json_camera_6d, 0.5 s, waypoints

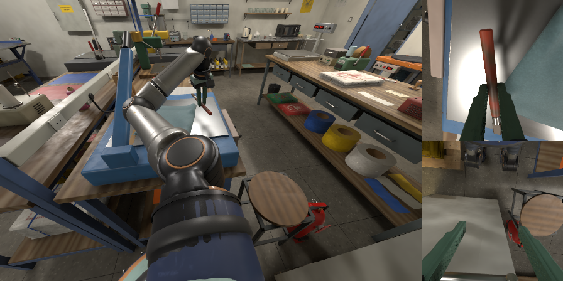R 297 141 121, 0 74 67, -17 -66 73, 80. L -43 -175 652, -5 55 84, -87 39 -31, 14. Camera 1351, 0 -74 -67
{"right": {"position": [0.297, 0.141, 0.121], "rotation": [-0.986, 0.113, -0.126, -0.170, -0.662, 0.730], "gripper": 0.080}, "left": {"position": [-0.043, -0.175, 0.652], "rotation": [0.494, 0.743, -0.452, -0.868, 0.388, -0.310], "gripper": 0.014}}

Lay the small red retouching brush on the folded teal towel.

{"right": {"position": [0.297, 0.141, 0.121], "rotation": [-0.985, 0.114, -0.126, -0.170, -0.662, 0.730], "gripper": 0.080}, "left": {"position": [-0.180, -0.165, 0.638], "rotation": [0.686, 0.611, -0.394, -0.715, 0.466, -0.522], "gripper": 0.000}}
